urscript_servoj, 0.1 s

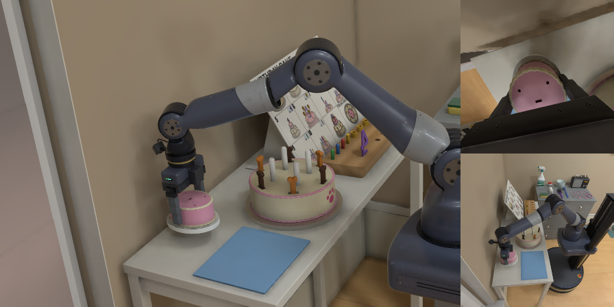R joints -23 55 49 0 76 23, 614 236 918, 0 0 -100, 0 -100 0, 88. Torso joints 465. Base. Camera -323 1450 1740, 50 -76 -41, -85 -51 -11
servoj([-0.4025, 0.9628, 0.8520, -0.0003, 1.3265, 0.3979])
rq_move(50)
set_torso([0.465])
set_base([0.000, 0.000, 0.0000])

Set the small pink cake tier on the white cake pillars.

servoj([-0.3829, 0.8806, 0.8932, 0.0001, 1.3686, 0.3786])
rq_move(55)
